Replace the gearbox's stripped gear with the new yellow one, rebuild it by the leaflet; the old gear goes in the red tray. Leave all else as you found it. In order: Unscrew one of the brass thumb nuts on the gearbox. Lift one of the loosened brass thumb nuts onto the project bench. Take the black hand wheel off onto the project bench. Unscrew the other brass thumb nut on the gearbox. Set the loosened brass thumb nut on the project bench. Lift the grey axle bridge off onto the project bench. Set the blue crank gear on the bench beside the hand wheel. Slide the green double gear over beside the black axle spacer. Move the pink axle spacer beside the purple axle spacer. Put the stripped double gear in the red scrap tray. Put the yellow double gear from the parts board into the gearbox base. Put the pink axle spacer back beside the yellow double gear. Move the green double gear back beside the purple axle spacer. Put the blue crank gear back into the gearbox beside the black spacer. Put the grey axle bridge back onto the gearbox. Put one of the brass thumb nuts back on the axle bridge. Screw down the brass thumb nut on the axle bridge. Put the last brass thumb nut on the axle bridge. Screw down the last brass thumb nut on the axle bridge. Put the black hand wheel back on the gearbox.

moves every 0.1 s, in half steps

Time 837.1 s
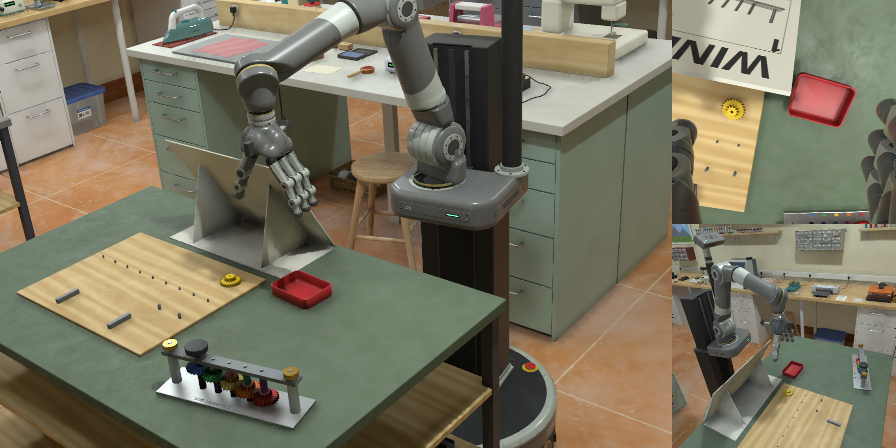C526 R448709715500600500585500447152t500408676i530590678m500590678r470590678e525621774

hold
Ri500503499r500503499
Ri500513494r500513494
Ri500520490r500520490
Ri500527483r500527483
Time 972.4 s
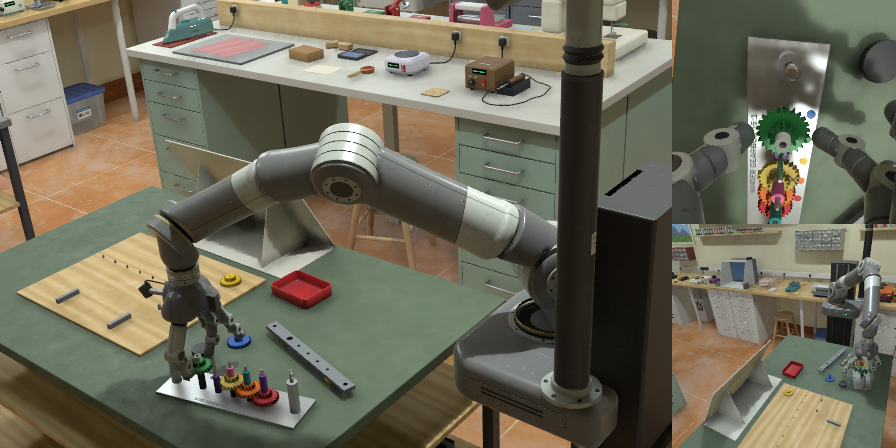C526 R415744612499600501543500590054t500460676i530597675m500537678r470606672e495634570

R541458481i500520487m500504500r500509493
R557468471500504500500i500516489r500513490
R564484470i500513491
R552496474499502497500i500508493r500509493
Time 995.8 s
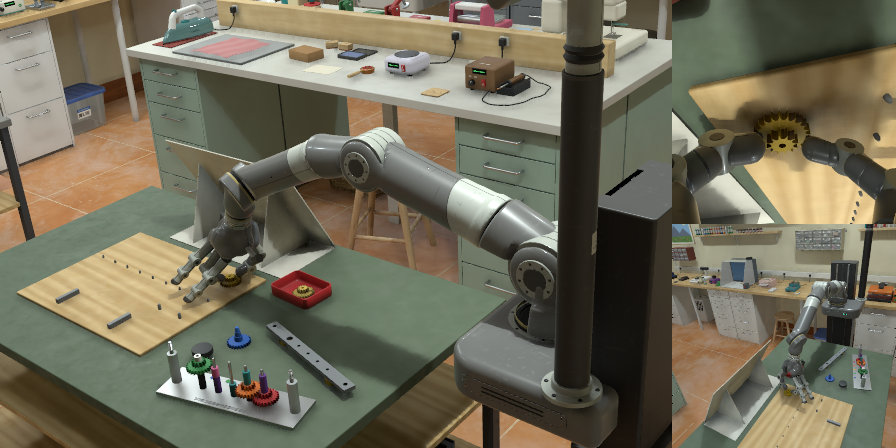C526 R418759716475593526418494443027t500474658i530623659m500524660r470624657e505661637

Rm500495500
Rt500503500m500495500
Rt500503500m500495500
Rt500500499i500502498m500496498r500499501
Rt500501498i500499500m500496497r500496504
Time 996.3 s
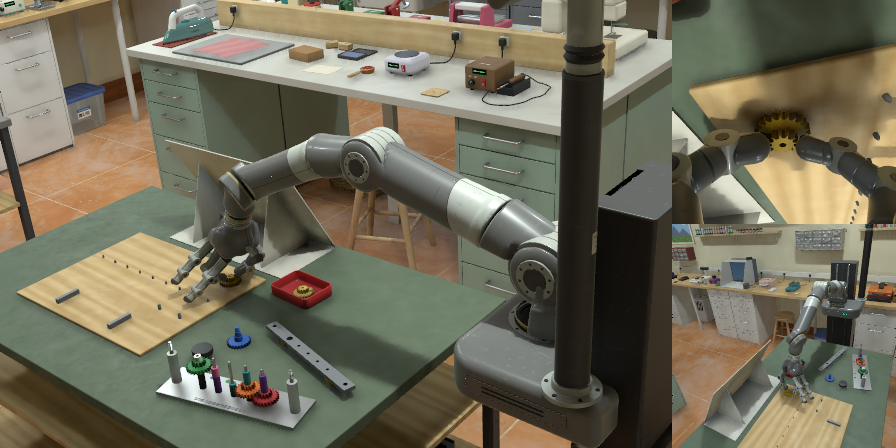C526 R418759716475593526418494443020t500476658i530622660m500520661r470624657e505660637

Rt500503498i500498502m500494497r500494505
Ri500498501r500492506
Rr500494505
Rt500504499i500499500m500494498r500494505
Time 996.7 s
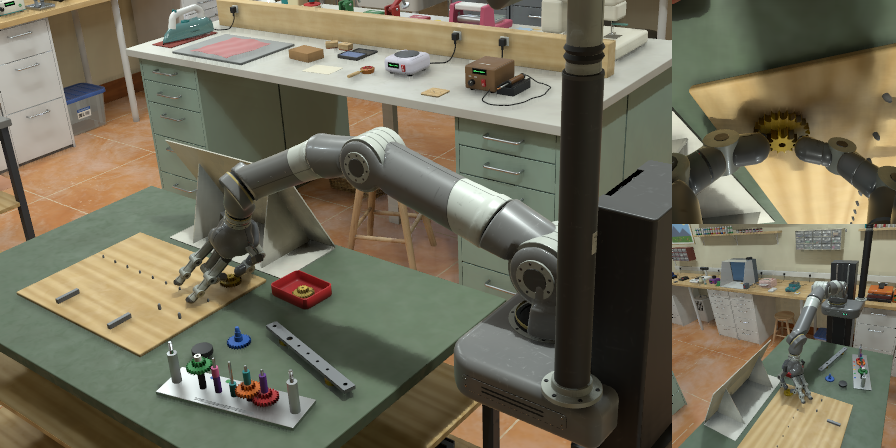C526 R418759716475593526418494443020t500476657i530615665m500519660r470616664e505660637

Ri500501499m500493498r500493505
R500500500t500505498i500502499m500492497r500495503
R500498500i500502498r500496502
R500488500t500506497i500501499m500491496r500495503
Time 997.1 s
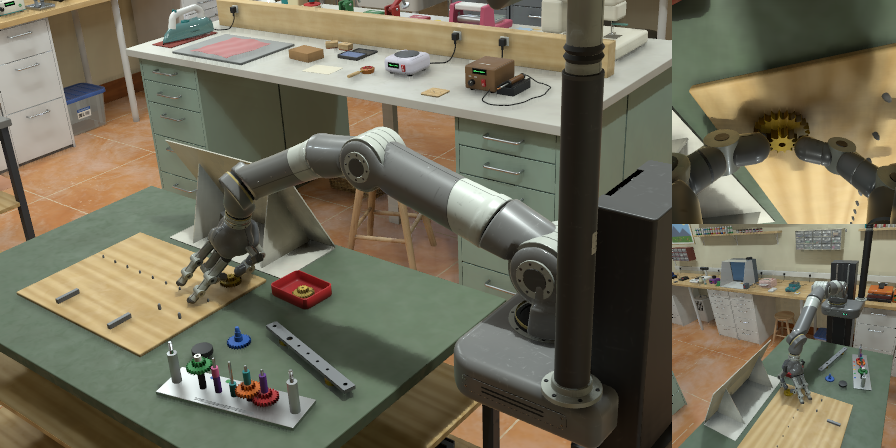C526 R418759716475593526418494443019t500476658i530613667m500519660r470610668e506660637

R500472500t500507497i500498501m500490495r500493504
R500470500i500493504m500489495r500492505
R500484500t500508497i500492505m500488495r500493504
Rt500508496i500492505m500488494r500494503
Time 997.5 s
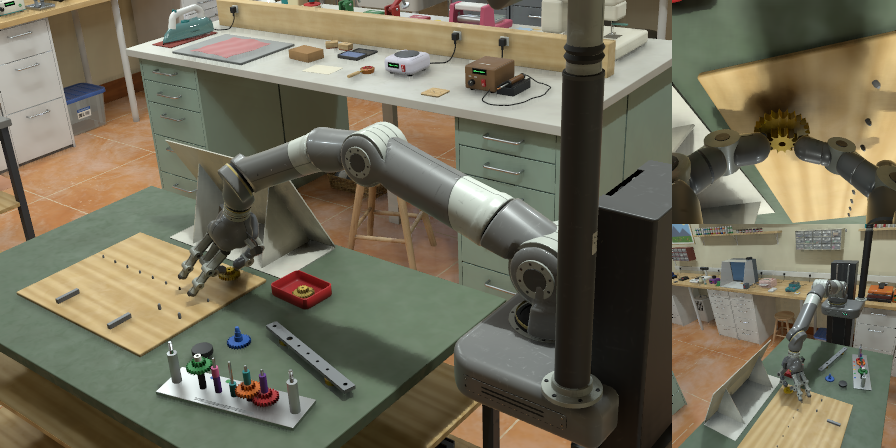C526 R418754716475593526418494443019t500476658i530608670m500519660r470601673e506658637

Ri500492505r500495502
hold
R500488500i500496502r500497501
R500468500
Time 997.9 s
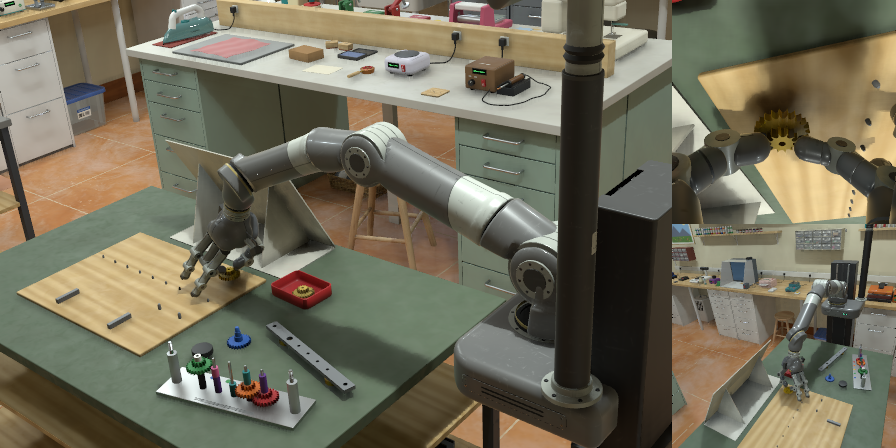C526 R418753716475593526418494444019t500477658i530600674m500519661r470596675e506658637

R501444496499502502500
R501426490499506502500i500498501r500499501e502456475
R503418473500518500500e497446461
R502420452501530498500e494438445
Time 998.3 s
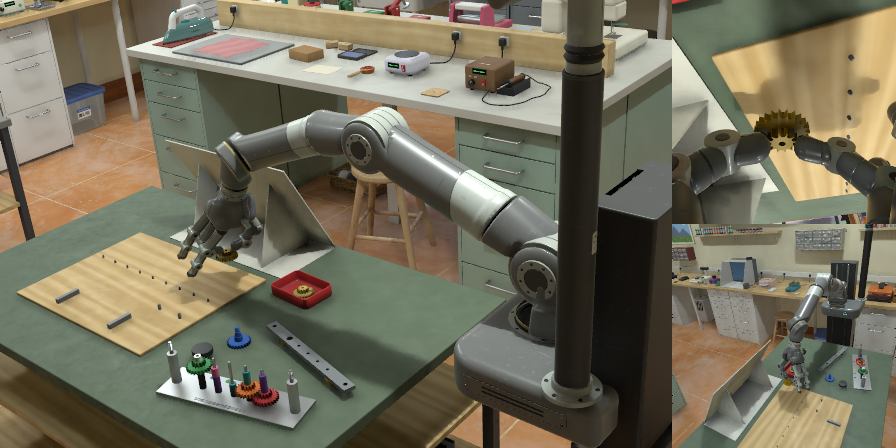C526 R418738713476593528414493449019t500477658i530598675m500519661r470595676e507648632

R507442432501544498500e484440426
R508470412498560499500
R507492396498570499500
R507498390499574497500
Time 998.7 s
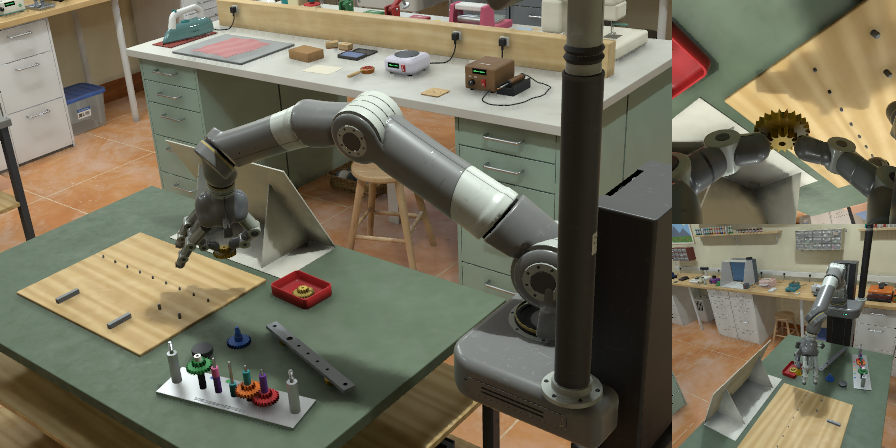C526 R420730695489593534401492489019t500477658i530597676m500519661r470594677e502636613

R509500391499574496500
R509500391499574496500
R509502391501574498500
R509502391501574498500
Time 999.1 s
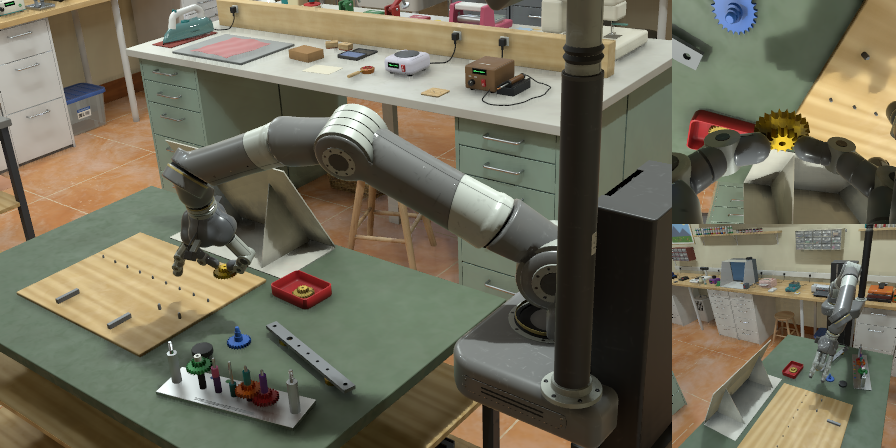C526 R422730671509593535410493544019t500477658i530597676m500519661r470594677e495637595

R509502391499574497500
R509504391499576497500
R510504393499576497500
R510502393497574497500
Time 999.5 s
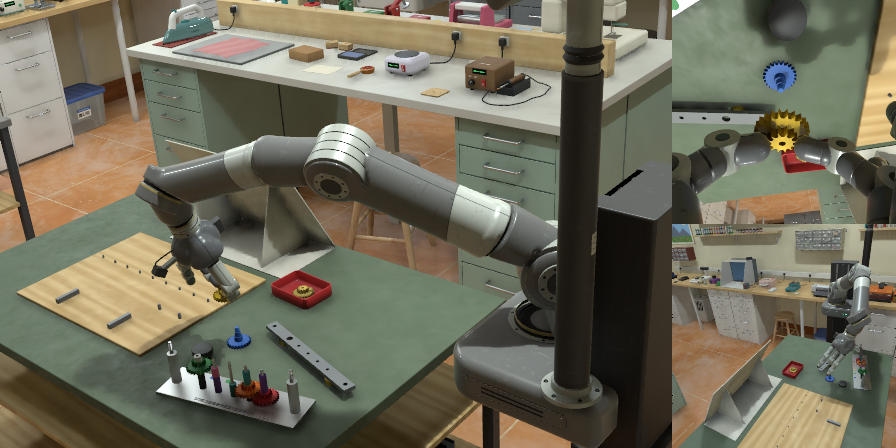C526 R425730647526593524448493585019t500477658i530597676m500519661r470594677e491641585

R510502393496574499500
R511502391498574499500
R513502392499574497500
R512504394497574497500
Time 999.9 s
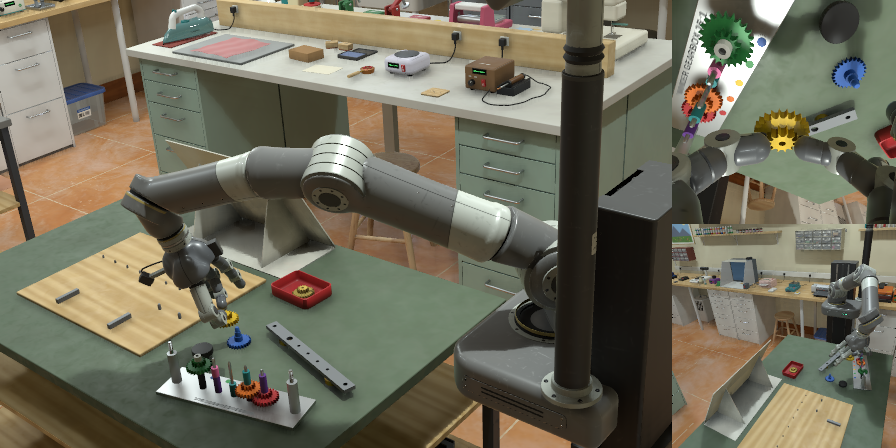C526 R427730623535594506502493600019t500477658i530597676m500519661r470594677e490642577

R512508407496568499500
R510516425498554499500e502496465
R507524445498538499500
R502532469498520499500
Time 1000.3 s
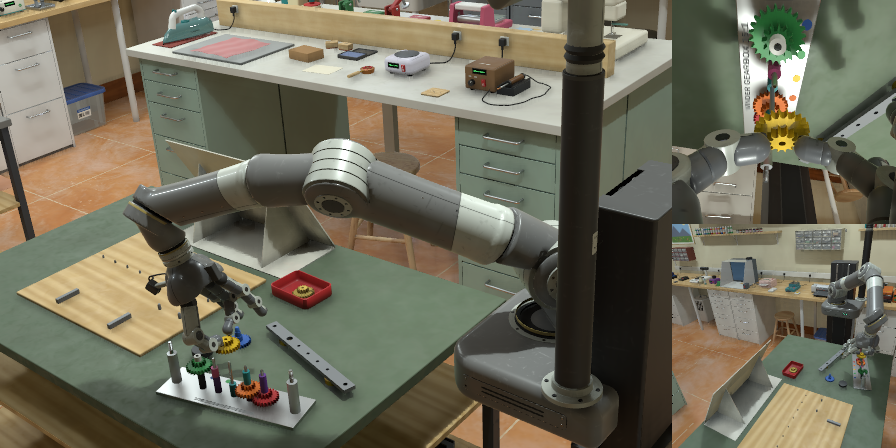C526 R429733606534593490542494591019t500477658i530597676m500519661r470594677e490641570

R501528490498508499500
R501514496
R501504498
R501500498500500500500
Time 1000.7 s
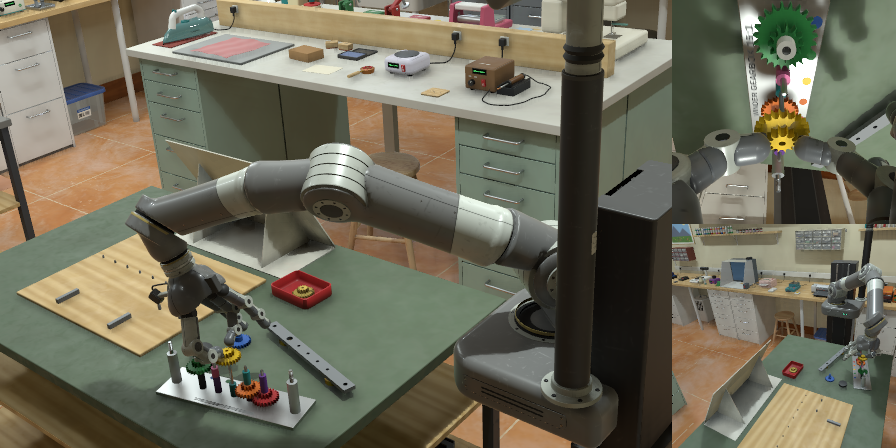C526 R430737605534593488545495589019t500477658i530597676m500519661r470594677e490642570

hold
R502502501
R502508501499500502500
R502512501
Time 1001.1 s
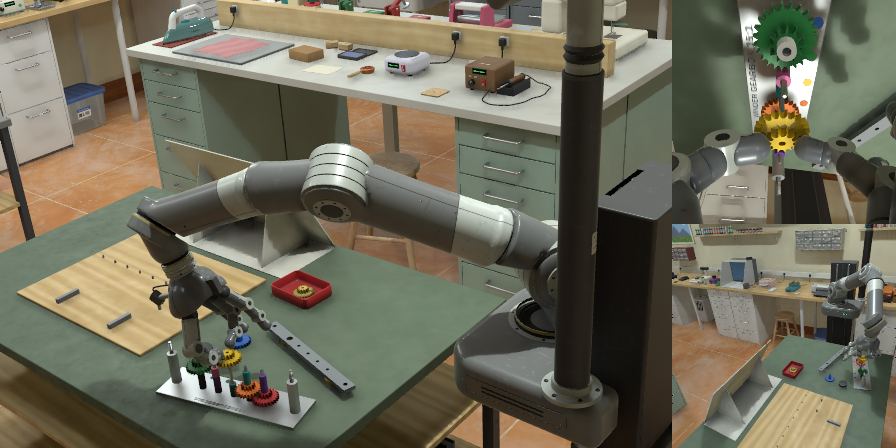C526 R430738605534593488545495589019t500477658i530597676m500519661r470594677e490642570

R502514501499502502500
R500512500
hold
hold
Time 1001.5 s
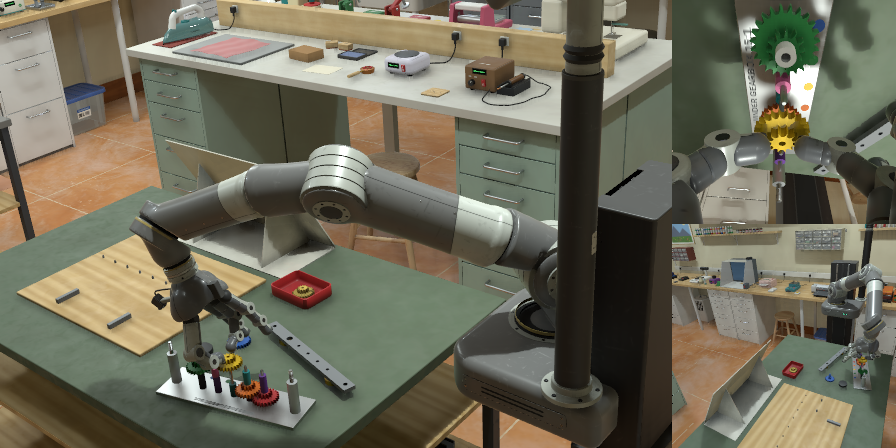C526 R430740605533594488546495589019t500477658i530597676m500519661r470594677e489643570

R500500500
hold
R500506500
R500522500
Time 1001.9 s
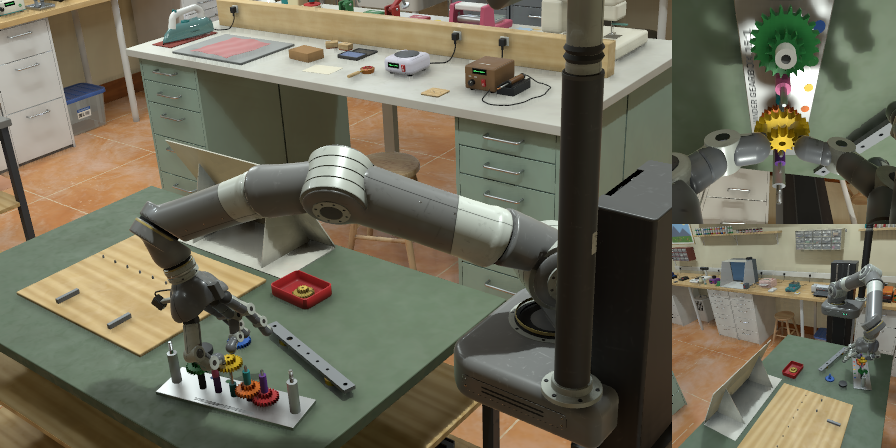C526 R430741605533594488546495589019t500477658i530597676m500519661r470594677e489643570

R500534500
R500540500
R500538500
R500528500
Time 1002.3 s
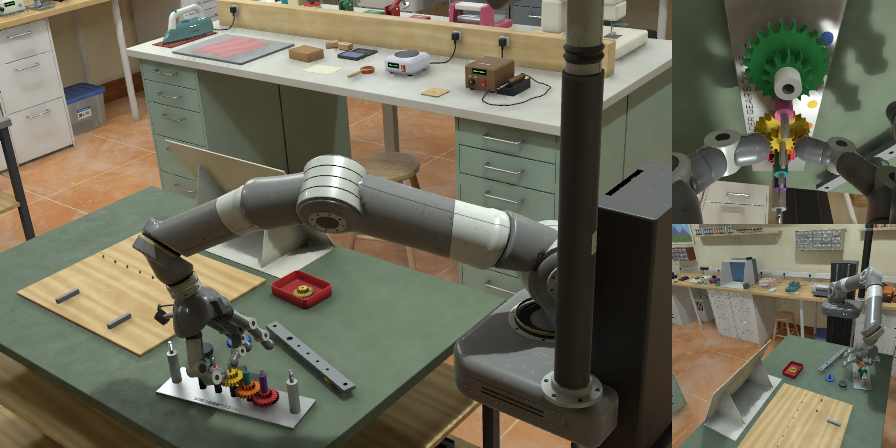C526 R430750605533594488546495589019t500477658i530597676m500519661r470594677e487647570

R500516500
R500506500
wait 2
Rt500505498m500493497
Rt500501500m500499500
Rt500498500m500501500
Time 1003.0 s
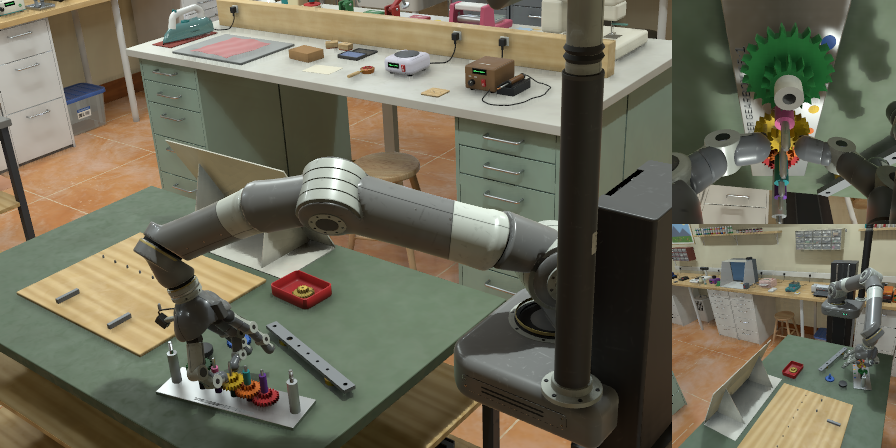C526 R430751605533594488546495589019t500477658i530597676m500519661r470594677e487648570

Rt500497500m500503500
R500490500t500495500m500504500
R500476500i500509495m500506500r500510495
R502464501i500516490r500517491
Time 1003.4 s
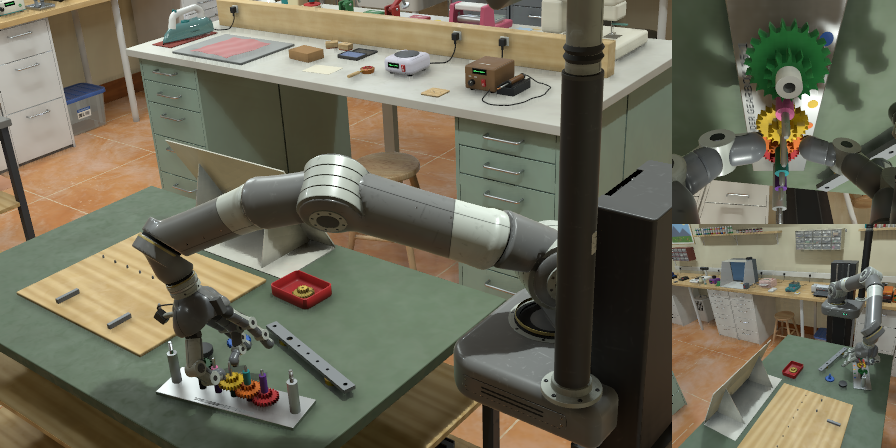C526 R430748605533594488546495589028t500472658i530602673m500524661r470600674e488646570

R502460501i500520487r500517490
R500464500i500516489m500501499r500516489
R500474500i500512491r500514489
R500486500r500511492
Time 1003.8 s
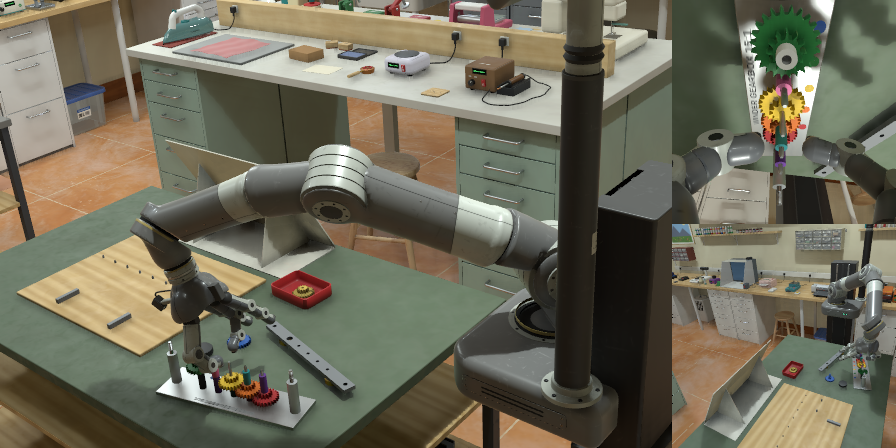C526 R430741605533594488546495589030t500472658i530622659m500525660r470620661e489643570

Rt500501500i500503497
Ri500502498r500503497
Rr500501499
Ri500504496
Rt500493507m500508507
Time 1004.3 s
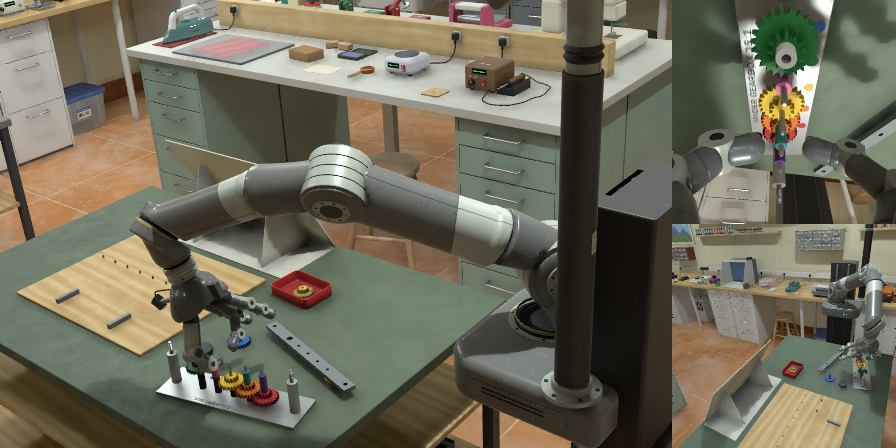C526 R430741605533594488546495589030t500472658i530622660m500525660r470625657e490643570

Rt500474518m500528518
Rt500451520i500504496m500550519
Rt500446511m500553509
Rt500462501
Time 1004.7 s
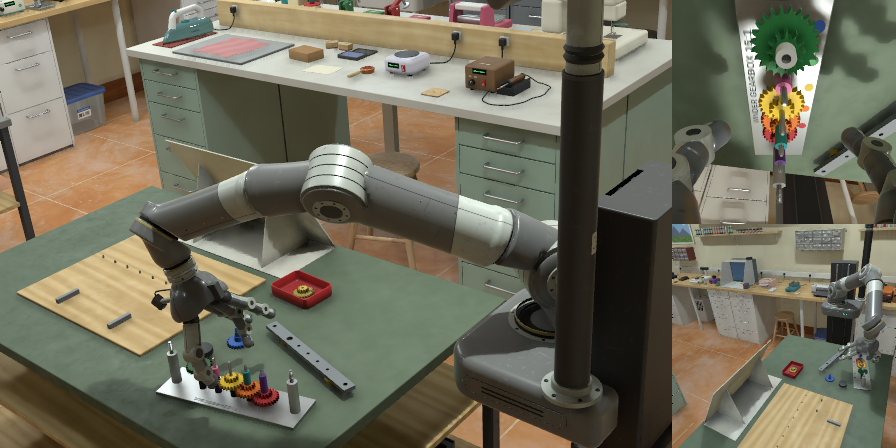C526 R430741605533594488546495589121t500429680i530622659m500574681r470625657e490643570

Rt500478496m500517497
hold
hold
R497496501501500503500t500503499i500503497m500496500
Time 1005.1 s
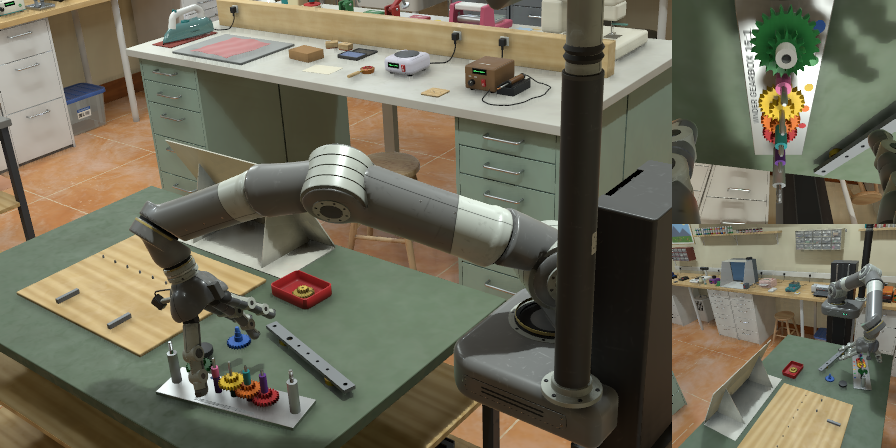C526 R430741605533594488546495589152t500408676i530622659m500590678r470625657e490643570

R497494503502500507500t500512500m500488500
R497492503502498507500m500488500
R497494503502500507500t500510499m500489499
R492496504505500510500t500508499m500489499
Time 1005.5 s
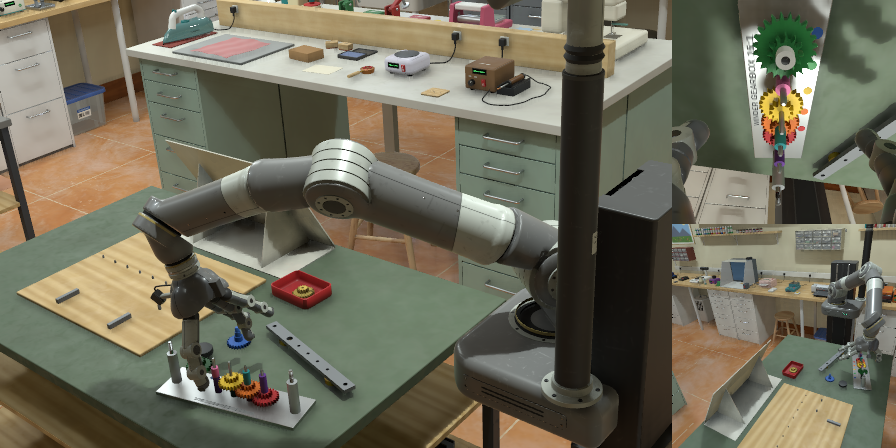C526 R429739605528595489546497589133t500420676i530621660m500576678r470625657e491640569

R492498504506500513500t500507500m500489500
R492498504505500515500t500506500m500487500
R492498506505500515500t500507500m500487500
R492498506506500513500t500508500m500488500
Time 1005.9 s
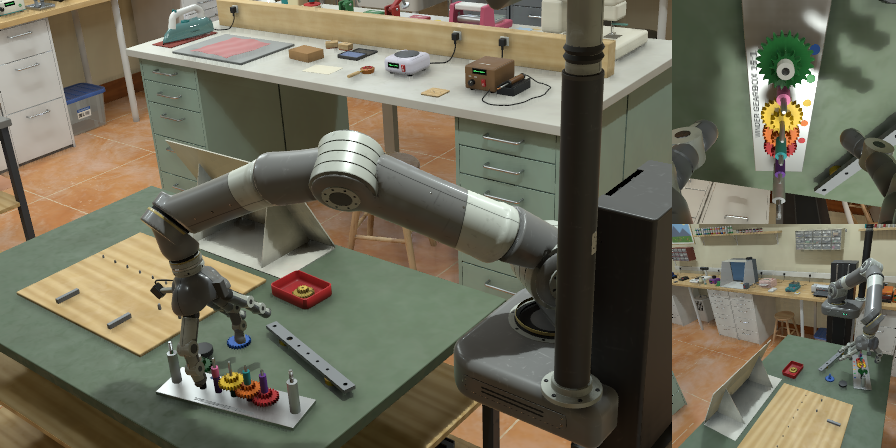C526 R427739606518598493546498589109t500428676i530621660m500561678r470625657e494636566

R492498504506500513500t500508499m500488500
R490498503504500514500t500509499m500487500
R492498506504500514500t500509500m500488500
R494500506506500513500t500510500m500488500
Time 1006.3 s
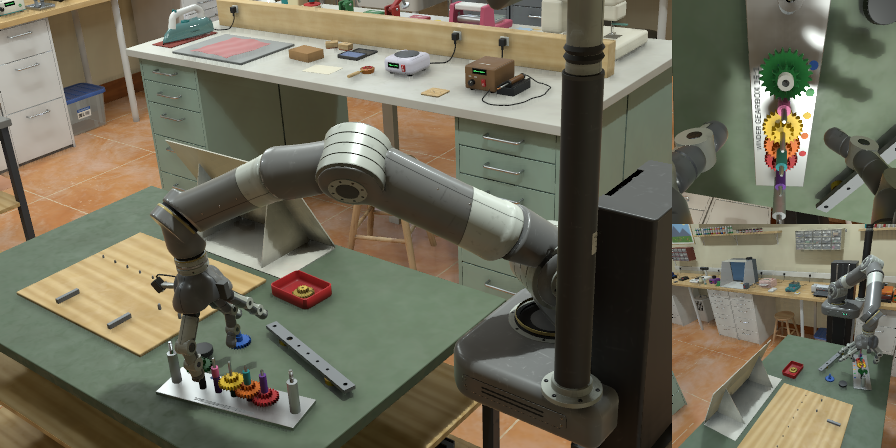C526 R424739608509600496546499589085t500438676i530621660m500546678r470625657e497632564

R492500504505500510500t500510500m500488500
R493500502505498510500t500510500m500488500
R494498504505498510500t500510500m500495500
Rt500512500m500495500
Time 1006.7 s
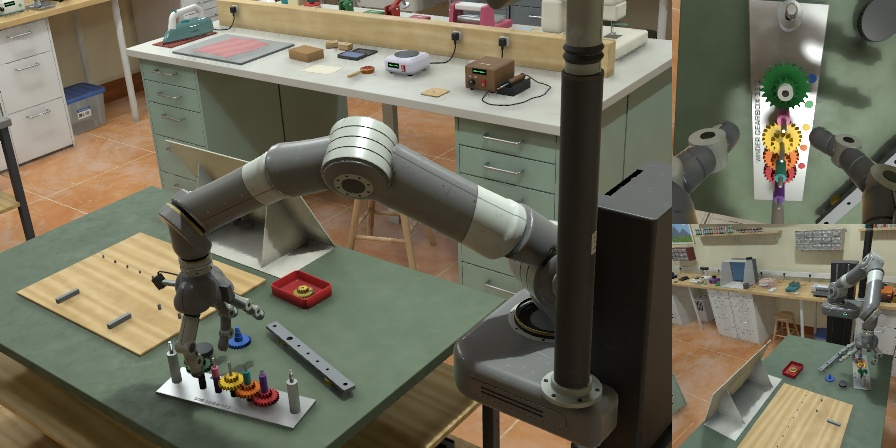C526 R423739608501600500546500589061t500449676i530621660m500533678r470625657e499629562

Rt500512500
R500502500t500512500m500498500
Rt500512500
R500500500t500507499i500502498m500487497r500498502
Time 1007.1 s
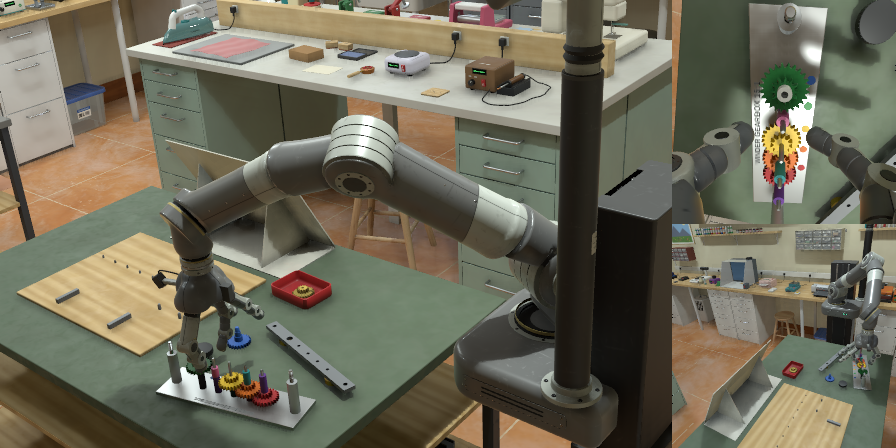C526 R423739608500600500546500589045t500462676i530621660m500531678r470625657e499629562

Rt500503500i500504497m500499500r500501500
R500502500t500504499i500503497m500497499r500499501
R500510500t500503500i500504496m500500501r500500499
R500520500t500504500i500502498m500497501
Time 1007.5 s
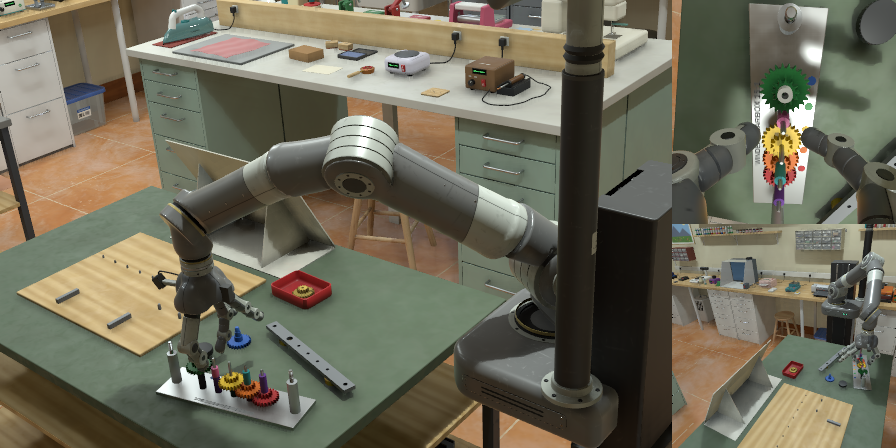C526 R422740608500600500546500589035t500467675i530623658m500526677r470622659e499629562

R500528500t500504500e491514495
R500528500499500502500t500504501m500496501e491514495
R502526501t500504500m500495500
R502522501t500504500m500495500
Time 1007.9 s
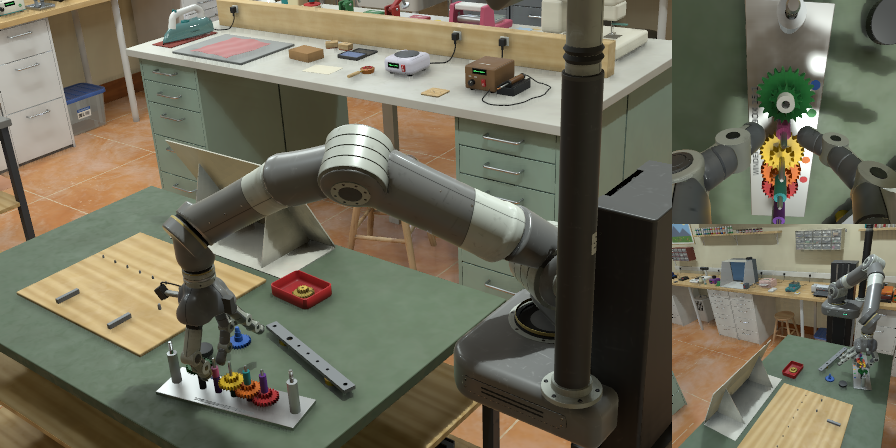C526 R423746608500600500546500589027t500471676i530625657m500521678r470619662e497632561

R500512500t500505500m500494500
Rt500505500m500495500
Rt500504500m500495500
Rt500505500m500494500
